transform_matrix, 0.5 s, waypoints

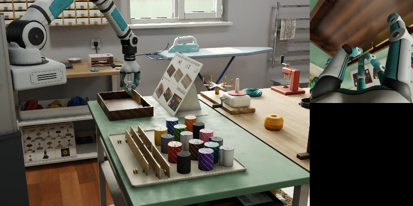R 625 167 917, 0 -1 -100, 95 -31 0, 1, tips 0 -7 143, 89 -29 145, 6 7 144, -6 7 144, -89 -29 145. Base. Camera -382 -1441 1396, 56 78 -28, 81 -59 -1
matrix: 0.309 0.951 0.000 0.625 0.951 -0.309 -0.006 0.167 -0.006 0.002 -1.000 0.917; gripper: 0.001; thumb: 0.000 -0.007 0.143; index: 0.089 -0.029 0.145; middle: 0.006 0.007 0.144; ring: -0.006 0.007 0.144; little: -0.089 -0.029 0.145
base: 0.000 0.000 0.000

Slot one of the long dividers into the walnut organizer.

matrix: 0.309 0.951 0.005 0.634 0.951 -0.309 0.004 0.194 0.005 0.004 -1.000 0.902; gripper: 0.000; thumb: 0.001 0.004 0.136; index: 0.090 -0.029 0.145; middle: -0.004 -0.004 0.134; ring: 0.004 -0.005 0.133; little: -0.090 -0.029 0.145
